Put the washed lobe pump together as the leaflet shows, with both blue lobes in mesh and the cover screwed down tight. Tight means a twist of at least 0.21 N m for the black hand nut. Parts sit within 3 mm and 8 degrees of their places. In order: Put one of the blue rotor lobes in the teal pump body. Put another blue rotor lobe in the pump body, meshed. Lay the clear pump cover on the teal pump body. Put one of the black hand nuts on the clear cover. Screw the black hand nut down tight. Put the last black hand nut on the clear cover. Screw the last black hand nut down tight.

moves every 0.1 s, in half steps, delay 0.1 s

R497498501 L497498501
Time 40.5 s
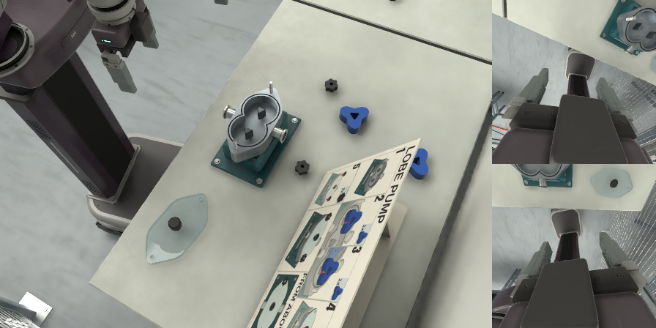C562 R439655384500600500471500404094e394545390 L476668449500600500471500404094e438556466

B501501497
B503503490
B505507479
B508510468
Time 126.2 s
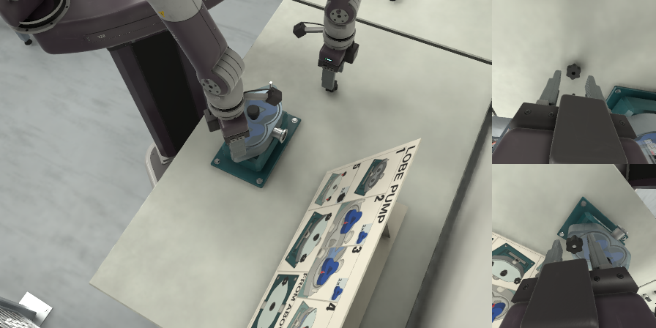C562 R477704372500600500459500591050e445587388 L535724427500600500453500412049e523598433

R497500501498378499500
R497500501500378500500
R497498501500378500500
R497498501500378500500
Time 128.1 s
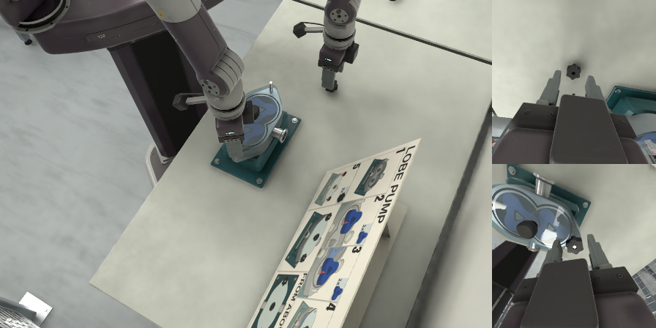C562 R477704372500600501507501400050e445587388 L535724427500600500453500412049e523598433

R497498501500500500495
hold
R497498501498500499495
hold
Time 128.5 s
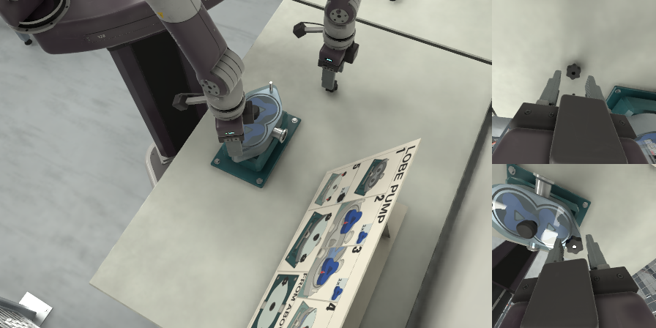C562 R477704372500600501507501400040e445587388 L535724427500600500453500412049e523598433

R497498501500500500495
hold
R497498501500500500495
hold
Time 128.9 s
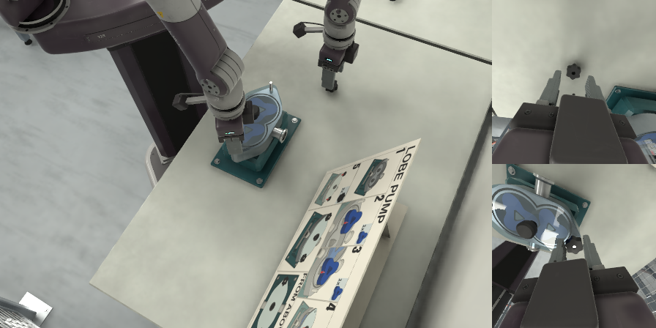C562 R477704372500600500507500400033e445587388 L535724427500600500453500412049e523598433

R497498501500500500495
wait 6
R497498501500518500500
R497500501500550500500
R497500501500572500500
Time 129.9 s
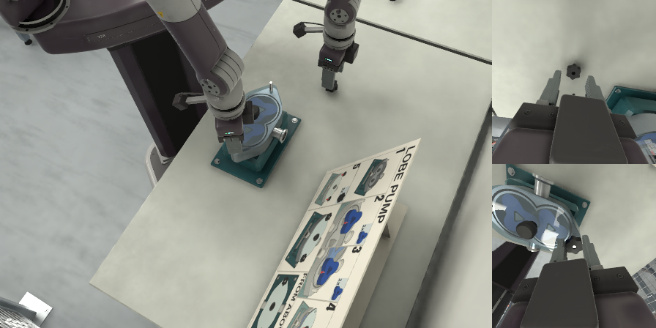C562 R477704372500600500502500400032e445587388 L535724427500600500453499412049e523598433

R497500501500580500500
R497498501500582500500
R496498502500582500500
R496498502500580500500
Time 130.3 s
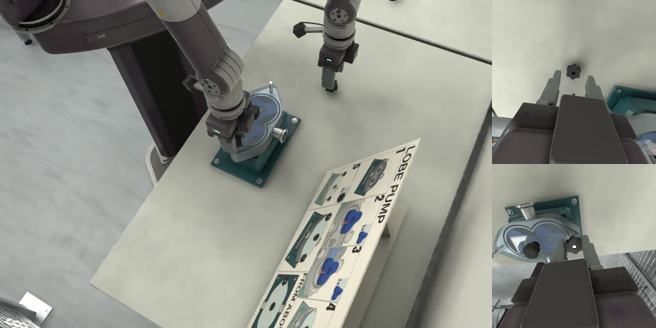C562 R477704372500600500456500410032e445587388 L535724427500600500453499412049e523598433

R496498502500582500500
R496498502501584498500
R496498502501582498500
R497498501500582500500
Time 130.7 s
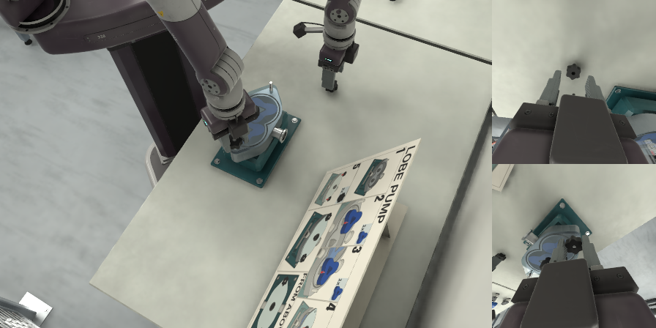C562 R477704372501600500413500451032e445587388 L535724427500600500453500412049e523598433

R497498501500582500500
R497498501501580498500
R497498501501582498500
R497498501500582500500
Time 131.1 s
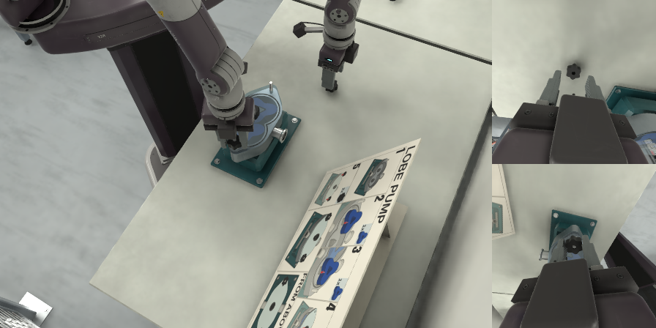C562 R477704372501600500401501516032e445587388 L535724427500600500453499412049e523598433

R497498501500582500500
R497498501501580498500
R497498501501582498500
R497498501500582500500
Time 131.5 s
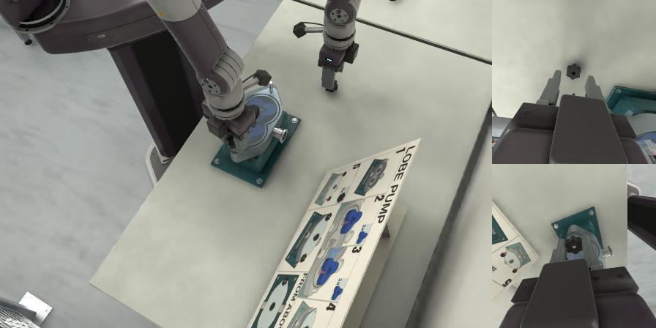C562 R477704372500600500427501569032e445587388 L535724427500600500453499412049e523598432

R497498501500582500500
R497498501500582500500
R499498502500564500500
R497498501500532500500
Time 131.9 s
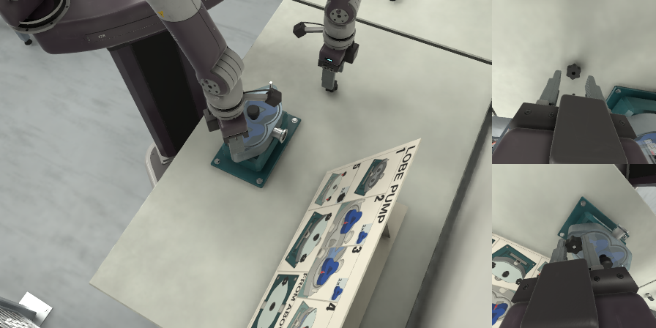C562 R477704372500600500479500598032e445587388 L535724427500600500453499412049e523598432

hold
hold
R497498501500500500518
hold
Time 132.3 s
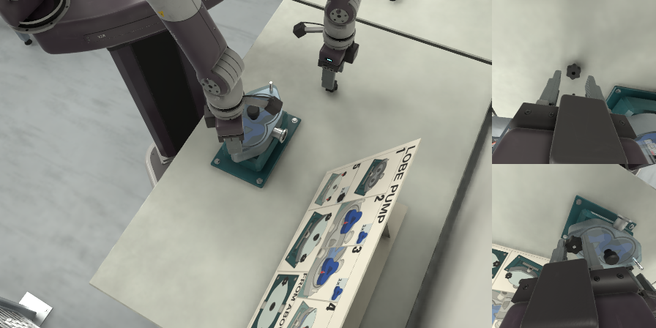C562 R477704372500600500493500600032e445587388 L535724427500600500453499412049e523598433

hold
hold
hold
R499498502500474500500
R499498502500426500500
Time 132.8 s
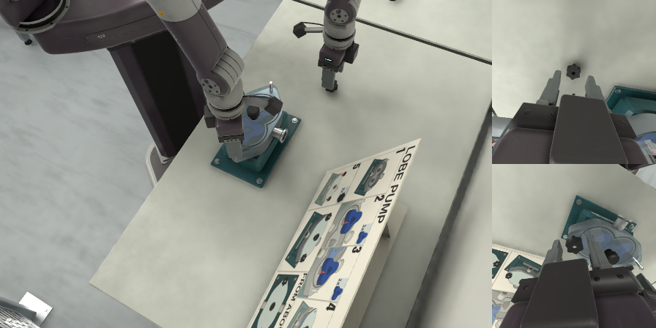C562 R477704372500600500493500600050e445587388 L535724427500600500453500412049e523598433

R496498502500390500500
R496500502498378499500
R497500501498378499500
R497498501500376500500
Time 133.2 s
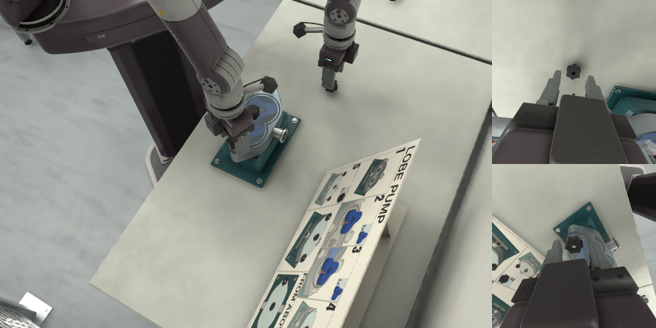C562 R477704372500600499432501573050e445587388 L535724427500600500453500412049e523598433

R497498501500378500500
R498498499500376500500
R497498501500376500500
R497498501500376500500
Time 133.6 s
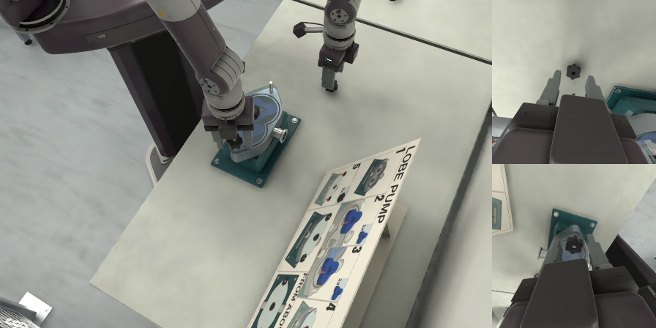C562 R477704372501600500400501492050e445587388 L535724427500600500453500412049e523598433

R497498501500378500500
R497498501500378500500
R496498502500376500500
R496498502498376499500
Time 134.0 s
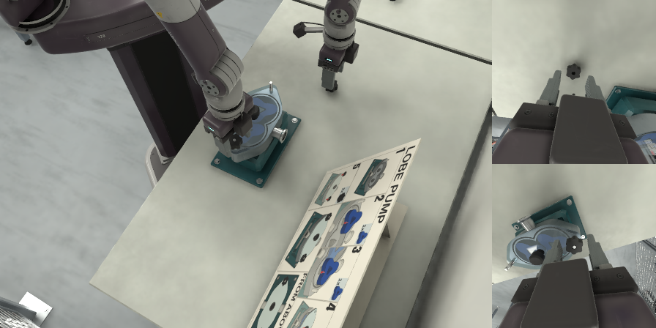C562 R477704372501600501444501417050e445587388 L535724427500600500453500412049e523598433

R497498501498404499500
R497498501500452500500
R497498501500488500500
hold
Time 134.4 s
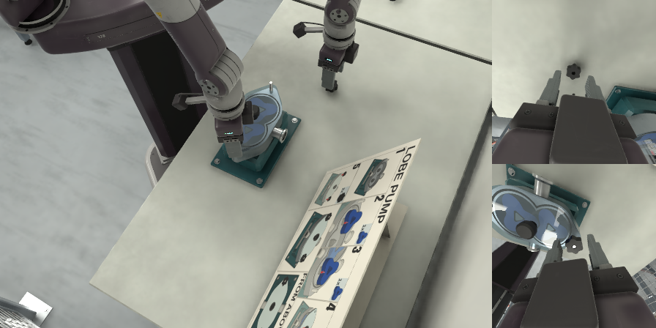C562 R477704372501600501507501400050e445587388 L535724427500600500453500412049e523598433

hold
hold
R498500503500500500495
hold
R497498501
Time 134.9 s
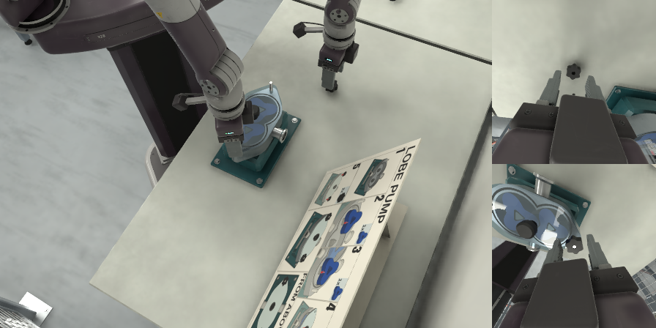C562 R477705372501600501507501400045e445587388 L535724427500600500453500412049e523598433

R497498501500500500495
R497498501
R497498501500500500495
hold
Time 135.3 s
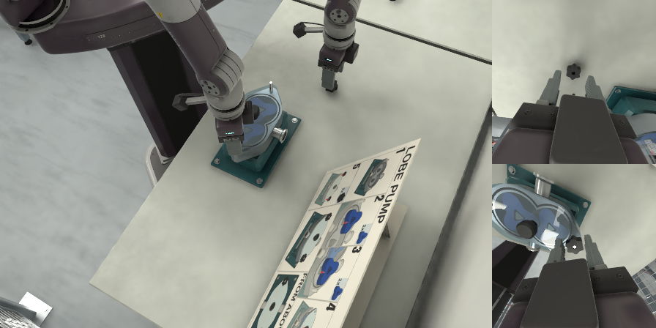C562 R477704372500600501507501400035e445587388 L535724427500600500453500412049e523598433

R497498501500500500495
hold
R497498501498500499495
hold
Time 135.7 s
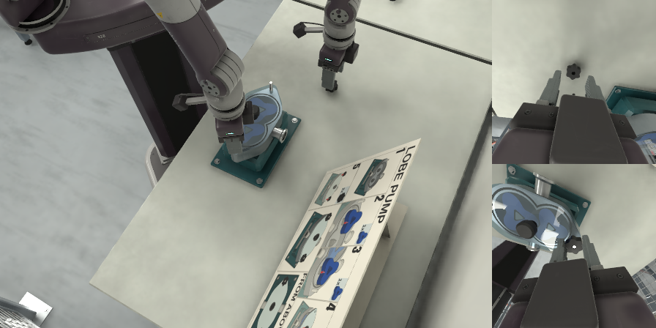C562 R477704372500600501507501400032e445587388 L535724427500600500453500412049e523598433

hold
R496498502500500500500
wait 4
R497498501500518500500
R497498501500550500500
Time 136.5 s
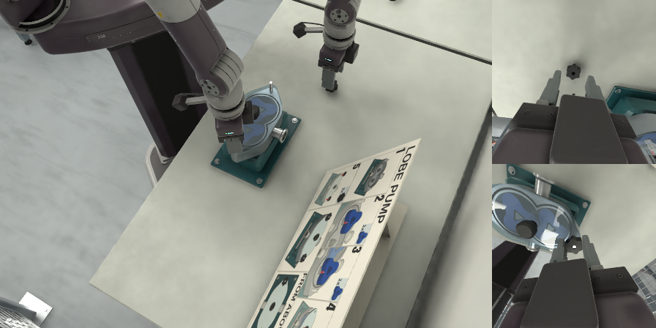C562 R477704372501600501507500400032e445587388 L535724427500600500453500412049e523598433

R497498501500574500500
R497498501500580500500
R497498501500582500500
R497498501500582500500
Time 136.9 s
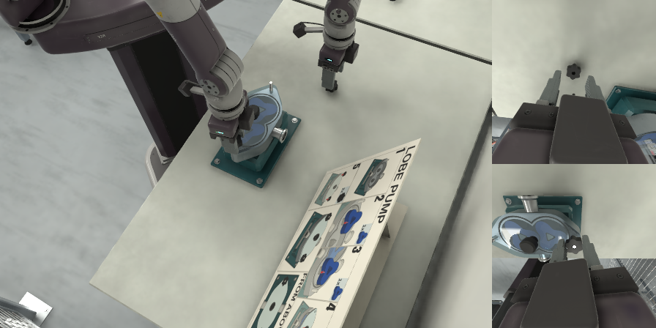C562 R477704372501600500463501407032e445587388 L535724427500600500453499412049e523598433

R497498501500582500500
R497498501501582498500
R497498501501582498500
R497498501500582500500
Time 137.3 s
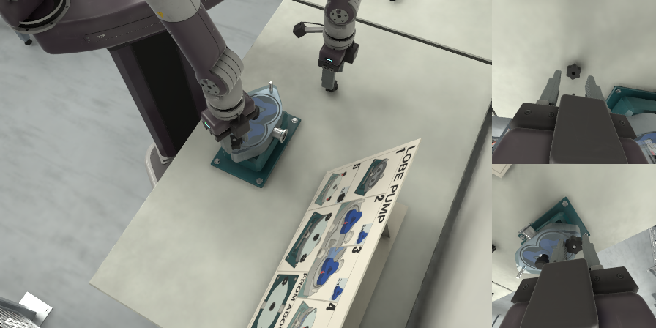C562 R477704372501600500417501445032e445587388 L535724427500600500453499412049e523598433

R497498501500582500500
R497498501501582498500
R497498501501580498500
R497498501501580498500
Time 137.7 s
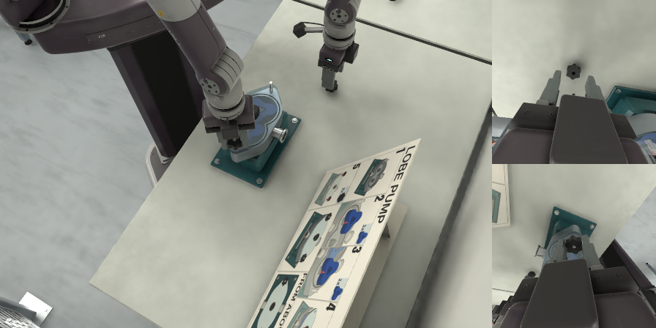C562 R477704372501600499400501494032e445587388 L535724427500600500453499412049e523598432

R497498501501582498500
R497498501500582500500
R497498501500582500500
R497498501500582500500
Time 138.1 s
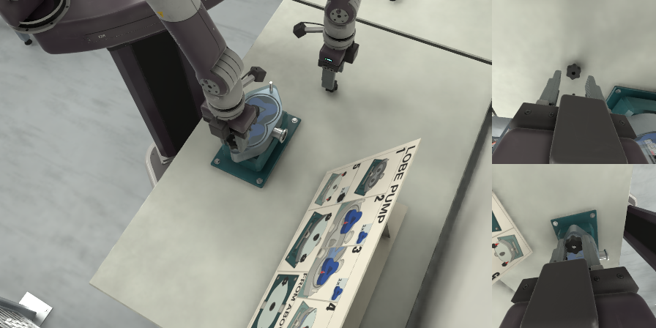C562 R477705372501600500418501557032e445587388 L535724427500600500453499412049e523598432

R497498501500582500500
R497498501500582500500
R497498501500582500500
R497498501500564500500
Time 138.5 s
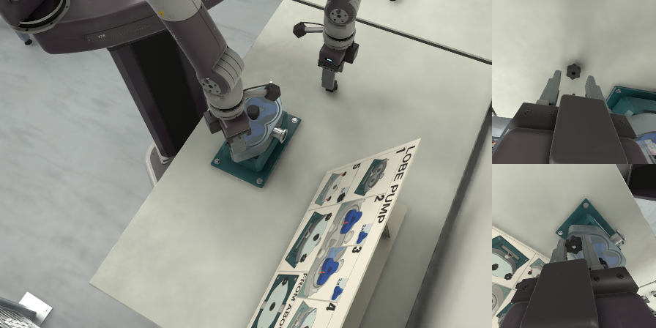C562 R477705372500600499465501594032e445587388 L535724427500600500453499412049e523598432

R497498501500532500500
hold
hold
R497498501500500500517
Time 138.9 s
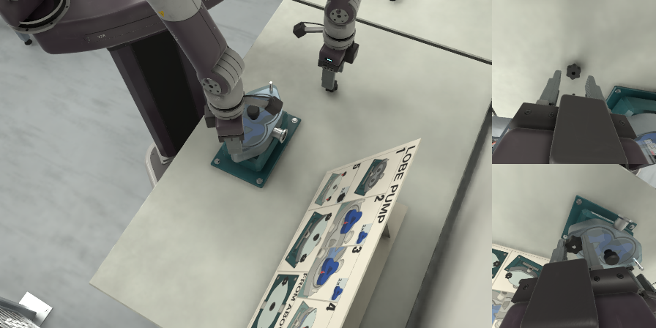C562 R477705372500600499493501600032e445587388 L535724427500600500453499412049e523598432

hold
hold
hold
hold
R497498501500474500500
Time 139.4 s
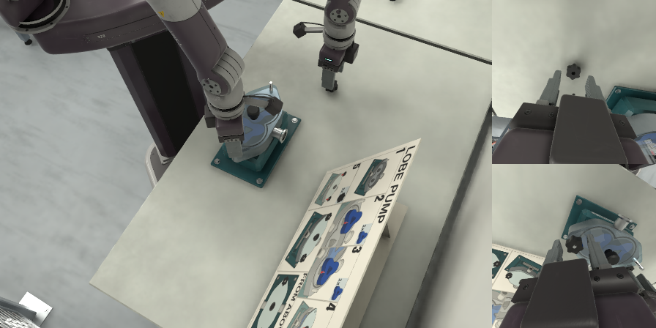C562 R477705372500600499493501600049e445587388 L535724427500600500453500412049e523598433

R497498501500426500500
R499498502498390499500
R498498503498378499500
R496498502500376500500
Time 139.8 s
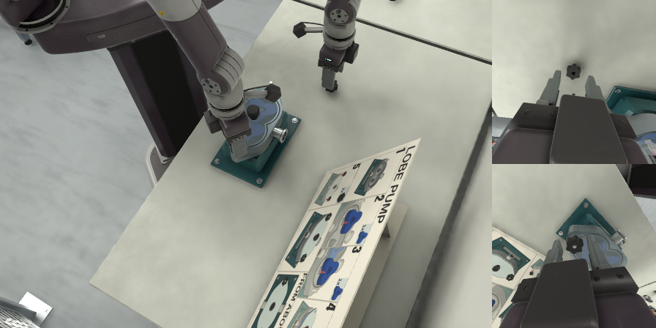C562 R477704372500600499450501587049e445587388 L535724427500600500453500412049e523598433

R496500500500376500500
R497500501500376500500
R497498501500376500500
R499498502500378500500
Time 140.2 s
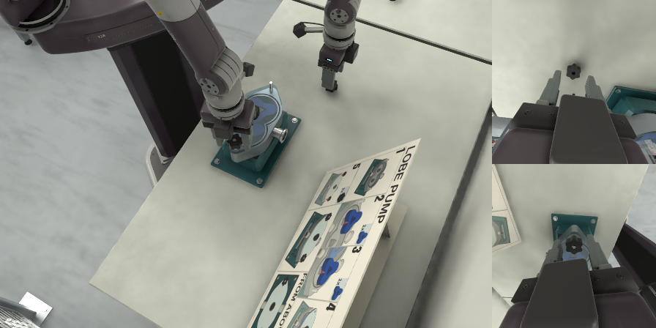C562 R477705372501600499401501514049e445587388 L535724427500600500453500412049e523598433

R499498502500378500500
R497498501500376500500
R496498500500378500500
R496500502498378499500
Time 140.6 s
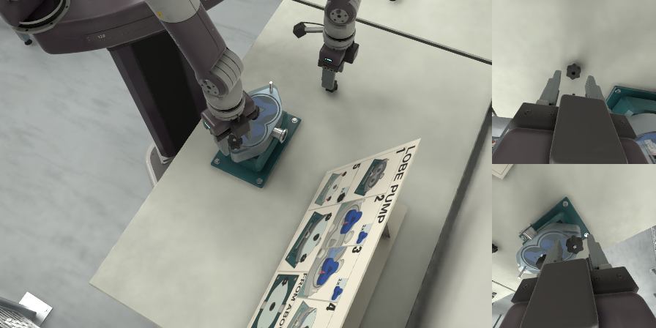C562 R477704372501600501428501431049e445587388 L535724427500600500453499412049e523598433

R496500502498378499500
R497498501500404500500
R497498501500452500500
hold
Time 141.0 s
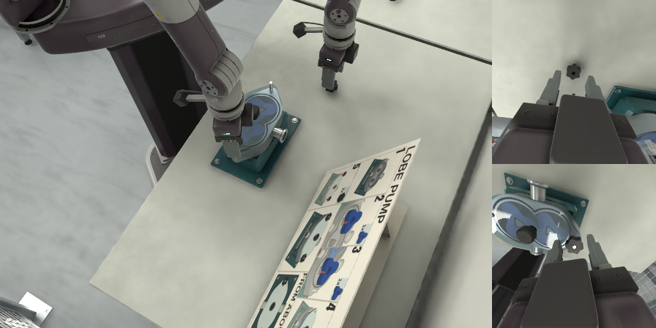C562 R477705372501600501501501400049e444587388 L535724427500600500453500412049e523598433

hold
hold
hold
R497498501500500500495
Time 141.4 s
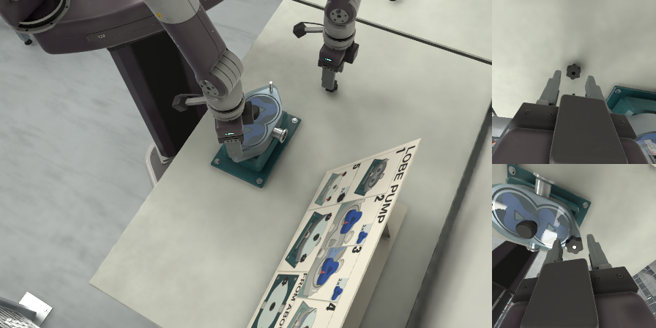C562 R477705372501600501507501400049e444587388 L535724427500600500453500412049e523598433

hold
R497498501500500500495
hold
R497498501500500500495
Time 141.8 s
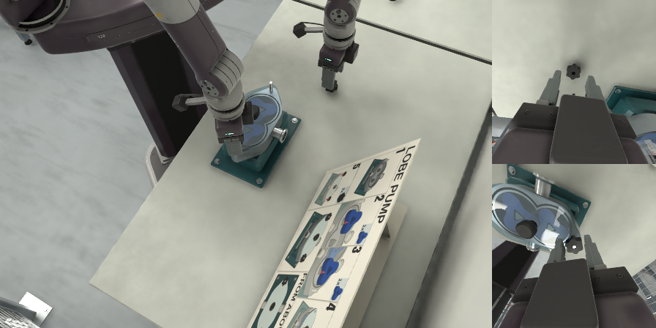C562 R477705372501600501507501400039e445587388 L535724427500600500453500412049e523598433

hold
R497498501500500500495
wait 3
R497498501498500499495
hold
hold
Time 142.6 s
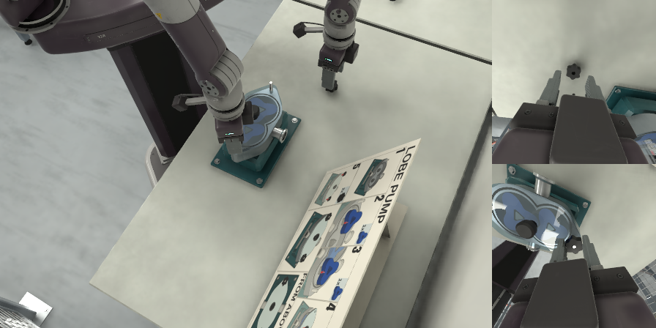C562 R477705372501600501507501400032e445587388 L535724427500600500453500412049e523598433

hold
R497498501500518500500
R497498501500550500500
R499498502500574500500
R499498502500580500500
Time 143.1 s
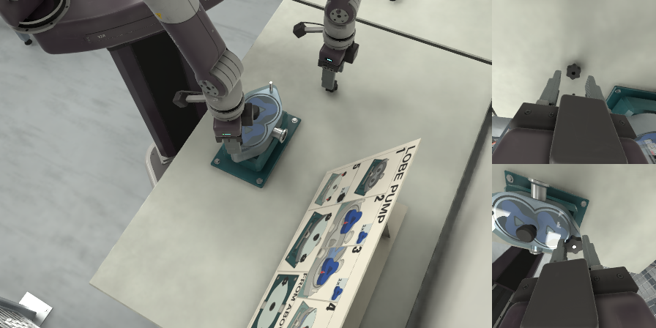C562 R477705372501600501491501400032e444587388 L535724427500600500453499412049e523598433

R499498502500582500500
R497498501500582500500
R497498501500582500500
R497498501500580500500
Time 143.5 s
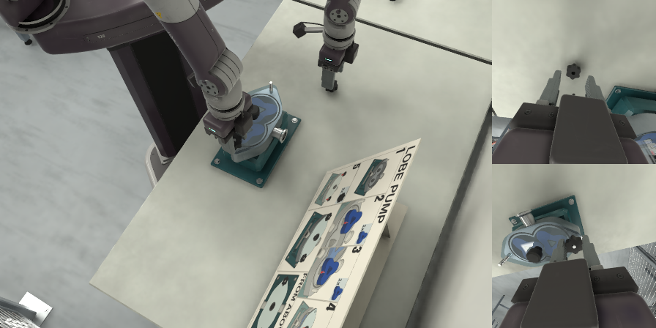C562 R477705372501600500436501423032e445587388 L535724427500600500453500412049e523598433

R497498501500582500500
R497498501500582500500
R497498501500582500500
R497498501500582500500
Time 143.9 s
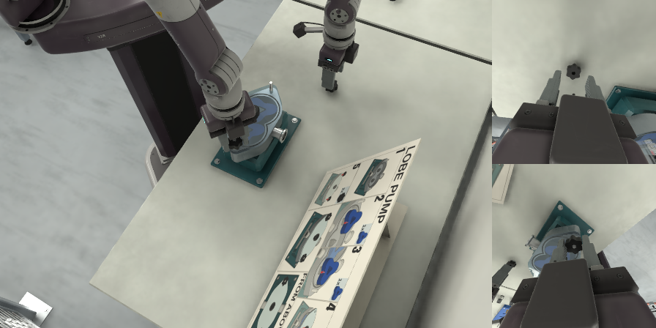C562 R477705372501600500406501465032e445587388 L535724427500600500453499412049e523598433

R497498501501582498500
R497498501501582498500
R497498501500582500500
R497498501500580500500
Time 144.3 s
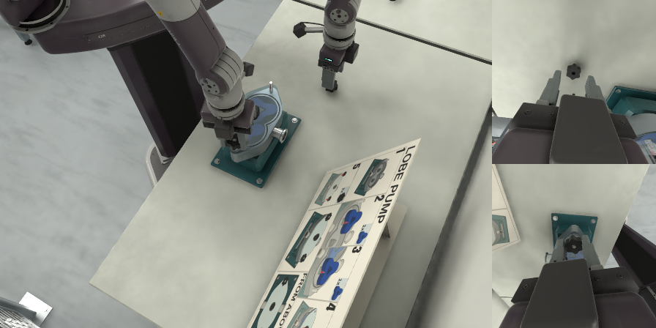C562 R477705372501600499405501531032e445587388 L535724427500600500453499412049e523598433

R497498501500582500500
R497498501500582500500
R497498501501582498500
R497498501501582498500
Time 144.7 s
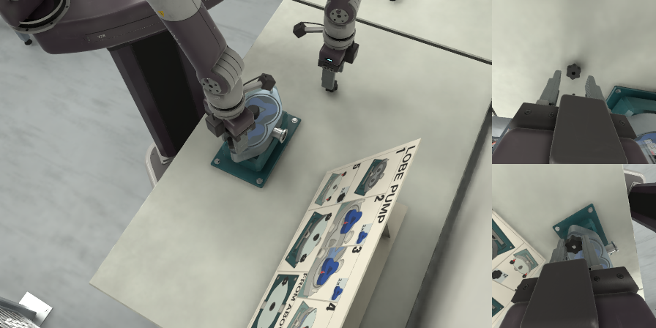C562 R477705372500600499439501579032e445587388 L535724427500600500453499412049e523598432

R497498501500582500500
R497498501500564500500
R497498501500532500500
hold
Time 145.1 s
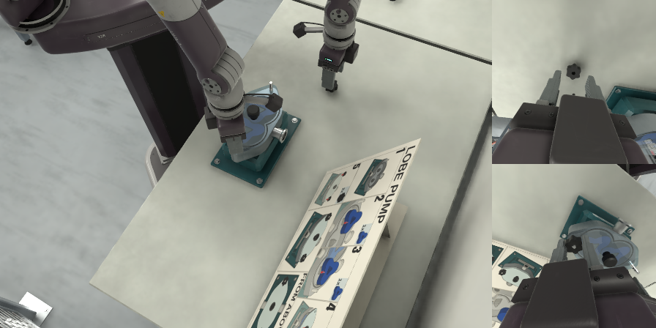C562 R477705372500600499489501599032e445587388 L535724427500600500453499412049e523598432

hold
R497498501500500500518
hold
hold
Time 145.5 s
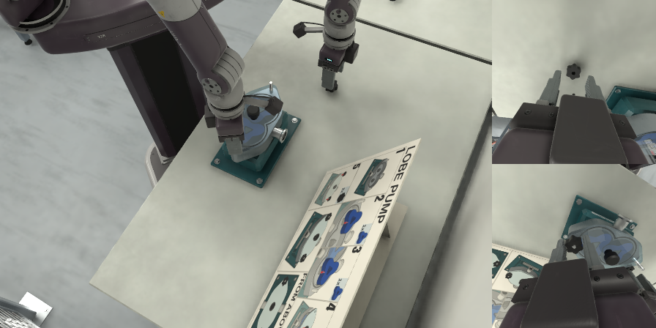C562 R477705372500600499493501600049e445587388 L535724427500600500453499412049e523598432

hold
hold
R497498501500474500500
R497498501500426500500
R497498501498390499500
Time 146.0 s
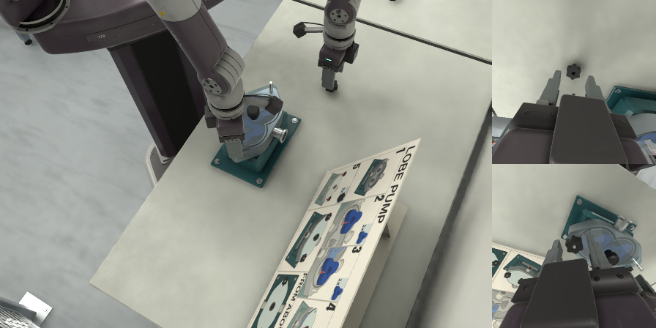C562 R477705372500600499487501599050e445587388 L535724427500600500453500412049e523598433

R498498503498378499500
R498498503500376500500
R497498501500378500500
R497500498500378500500
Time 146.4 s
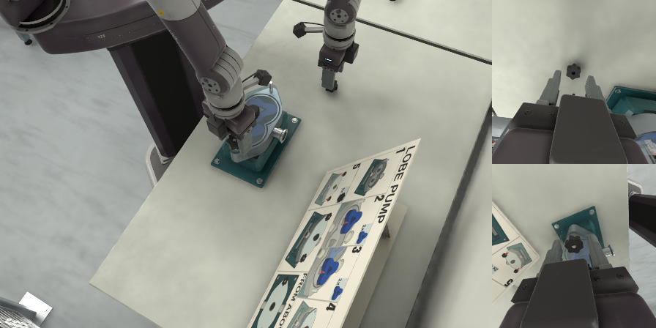C562 R477705372501600499417502556050e445587389 L535724427500600500453500412049e523598433

R497500501500378500500
R499498502500376500500
R497498501500376500500
R496498502500378500500
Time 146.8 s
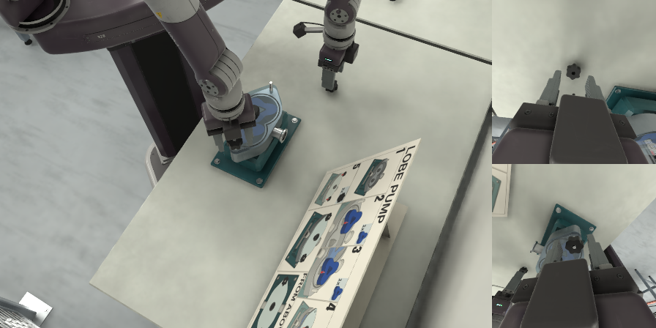C562 R477705372502600500405502470050e444587388 L535724427500600500453500412049e523598433

R496498502500376500500
R497498501498378499500
R497498501498378499500
R497498501500404500500
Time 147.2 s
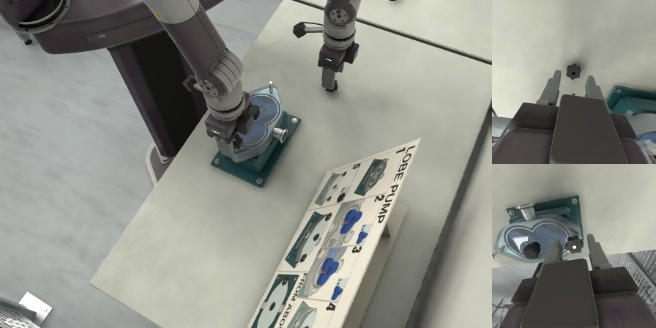C562 R477705372501600501464501407050e444588388 L535724427500600500453500412049e523598433

R497498501500452500500
R497498501500488500500
hold
hold
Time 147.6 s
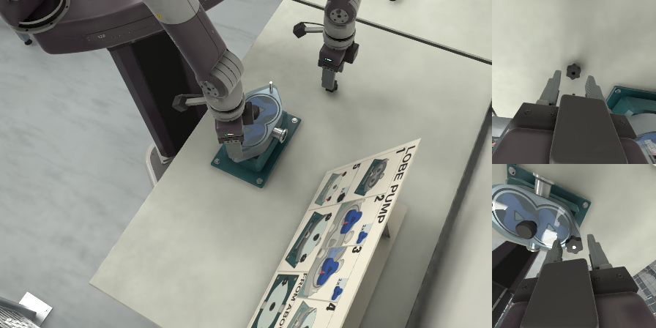C562 R477705372501600501507501400050e444588388 L535724427500600500453500412049e523598433

hold
R497500501500500500495
hold
hold
R497498501498500499495
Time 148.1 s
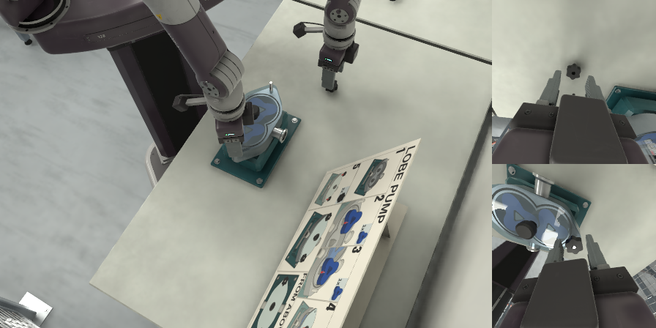C562 R477705372501600502507502400045e444588388 L535724427500600500453500412049e523598433

hold
R498498503500500500495
hold
R497498501500500500495
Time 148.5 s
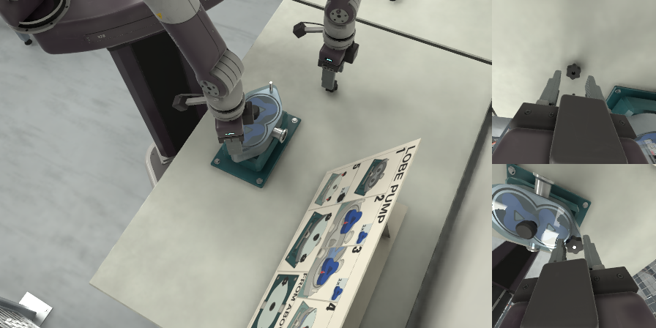C562 R477705372501600501507501400035e444588388 L535724427500600500453500412049e523598433

hold
R496498502500500500495
hold
hold
hold
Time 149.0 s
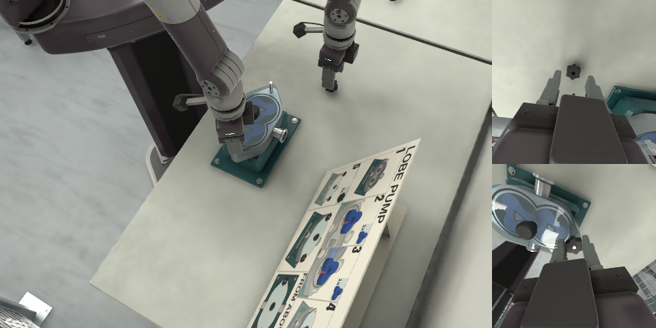C562 R477705372501600501507501400032e444588388 L535724427500600500453500412049e523598433

R497498501
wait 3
R497498501500518500500
R497498501500550500500
R497498501500574500500
R497498501500580500500
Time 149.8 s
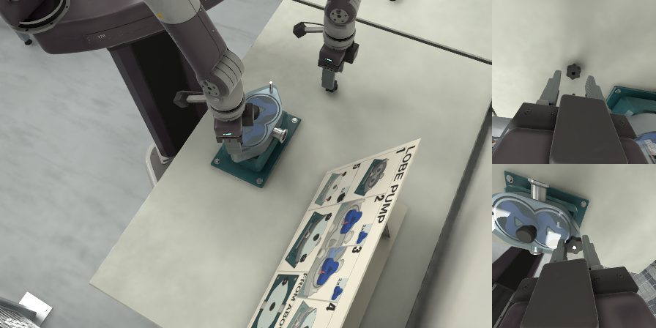C562 R477705372501600501491501400032e444588388 L535724427500600500453500412049e523598433

R497498501500582500500
R497498501500582500500
R497498501501580498500
R497498501501582498500
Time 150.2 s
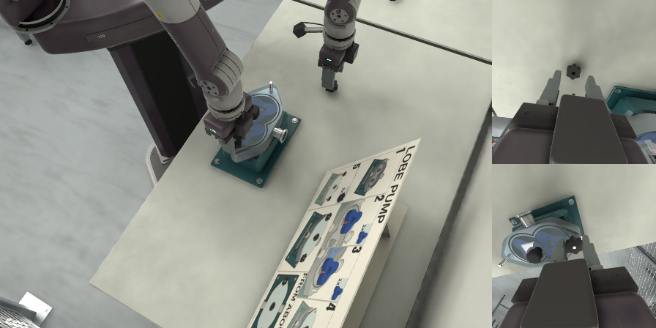C562 R477705372501600500436501423032e444588388 L535724427500600500453500412049e523598433

R497498501501582498500
R497498501501582498500
R497498501501582498500
R497498501501582498500
